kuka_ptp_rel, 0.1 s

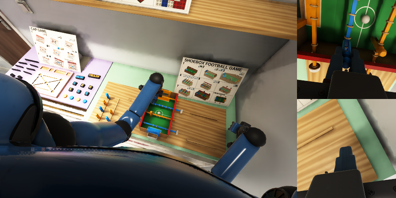R joints 28 -11 121 5 -80 -10, 429 -383 196, 47 -16 -87, -31 -95 1, 0. L joints -15 15 84 -1 -99 -76, 514 98 131, 0 1 -100, -100 2 0, 17. Torso joints 816. Base. Camera 93 18 923, 46 13 -88, 28 -96 0

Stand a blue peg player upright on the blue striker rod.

R: GRIP(0.1)
L: PTP_REL {A1 0.03, A2 0.00, A3 -0.78, A4 0.01, A5 0.77, A6 -0.02}
L: GRIP(0.0)
